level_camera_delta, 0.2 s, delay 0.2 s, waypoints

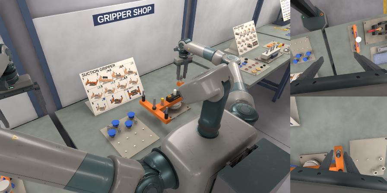R 259 751 1256, 0 100 0, 91 0 42, 44. L -475 511 569, 0 100 0, -83 0 -56, 128. Base. Camera 887, -1 59 81, 100 2 0

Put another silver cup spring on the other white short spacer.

R490450490501501500500 L500500500500500500500 B500500500
